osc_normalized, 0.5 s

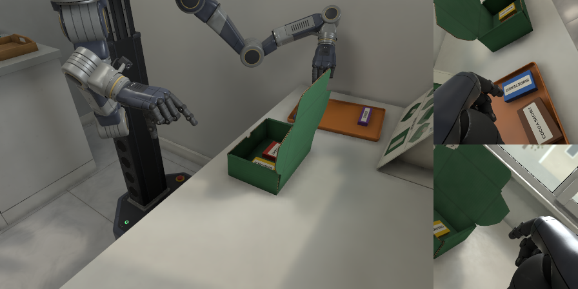R 396 -246 194, 40 15 -91, 85 31 42, 72, tips 15 -12 123, 15 106 123, 6 44 74, -10 40 66, -22 39 60. L 508 375 95, 0 0 -100, -31 95 0, 67, tips 15 9 124, 15 -102 125, 6 -43 74, -10 -40 66, -22 -39 59. Base. Camera 853 -662 565, -51 64 -57, 80 60 -4

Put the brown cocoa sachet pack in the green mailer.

[0.000, 0.000, 0.000, 0.000, 0.000, 0.000, -0.49, 0.000, 0.000, 0.000, 0.000, 0.000, 0.000, 0.000, 0.000, 0.000, 0.000, 0.000, 0.000, 0.000, 0.000, 0.000, -0.088, -0.080, -0.378, 0.000, 0.000, 0.000, -0.38, 0.000, 0.000, 0.000, 0.000, 0.000, 0.000, 0.000, 0.000, 0.000, 0.000, 0.000, 0.000, 0.000, 0.000, 0.000, 0.000, 0.000, 0.000]
